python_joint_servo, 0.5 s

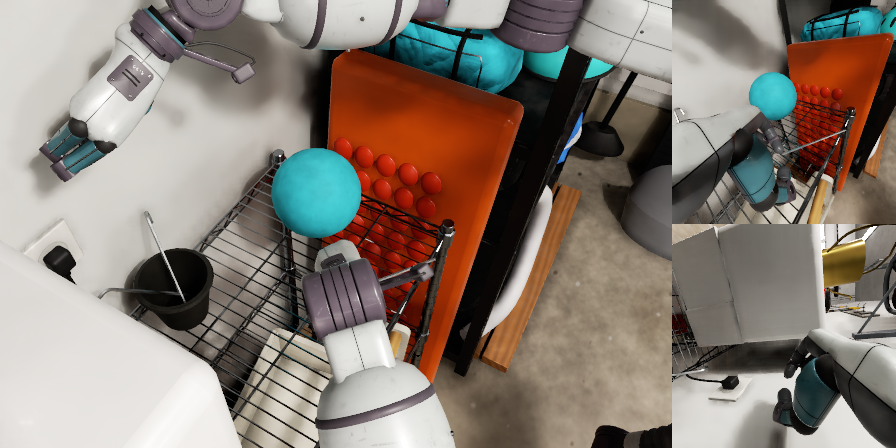R joints 108 1 -82 51 110 -41 -81, 912 298 389, 67 29 -69, -31 95 9, 9, tips 24 37 133, 26 79 136, 9 54 93. L joints 40 39 -24 118 63 -80 13, 590 130 102, -18 -24 -95, -82 58 1, 13, tips 24 -34 133, 26 -80 135, 8 -54 93. Torso joints 538. Camera 376 579 857, 33 -56 -76, -86 -51 0
right.servo_j([1.881, 0.015, -1.434, 0.884, 1.926, -0.723, -1.420])
right.gripper.move(0.009)
right.move_thumb(0.024, 0.037, 0.133)
right.move_index(0.026, 0.079, 0.136)
right.move_middle(0.009, 0.054, 0.093)
left.servo_j([0.698, 0.684, -0.414, 2.054, 1.107, -1.402, 0.229])
left.gripper.move(0.013)
left.move_thumb(0.024, -0.034, 0.133)
left.move_index(0.026, -0.080, 0.135)
left.move_middle(0.008, -0.054, 0.093)
torso.move(0.538)

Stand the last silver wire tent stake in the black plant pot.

right.servo_j([1.881, 0.016, -1.434, 0.885, 1.926, -0.722, -1.419])
right.move_thumb(0.024, 0.036, 0.133)
right.move_middle(0.009, 0.054, 0.092)
left.servo_j([0.715, 0.541, -0.545, 1.914, 0.945, -1.309, 0.211])
left.gripper.move(0.012)
left.move_thumb(0.024, -0.035, 0.133)
left.move_index(0.026, -0.081, 0.135)
left.move_middle(0.009, -0.054, 0.093)
